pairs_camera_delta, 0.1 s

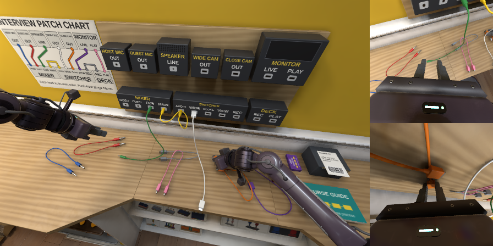R 150 167 749, -28 18 94, -89 32 -33, 19. L -313 31 588, 30 25 92, 85 37 -38, 28. Base. Head -2 44. Camera 659, 0 -72 -70

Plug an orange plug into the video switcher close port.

R: position x=+0 y=+0 z=+0 rotation rx=+0.1 ry=+0.0 rz=+0.0 grip=-19 | L: position x=+0 y=+0 z=+0 | base forward=+0 left=+0 turn_left=+0.0
